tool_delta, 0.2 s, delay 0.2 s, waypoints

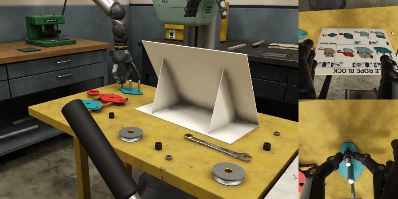R -128 355 1346, 1 100 0, 69 -1 73, 16, tips 0 -18 145, 23 86 141, 0 16 147, -23 86 141. L 205 40 1087, 0 100 0, 66 0 -75, 126, tips 0 76 145, 23 -74 147, 0 -74 147, -23 -74 147. Base. Camera 1263, 0 32 95, 100 0 0

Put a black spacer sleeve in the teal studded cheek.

R501500518500500500485t500506498i500500500m500492498r500500500 L500501499500500502500
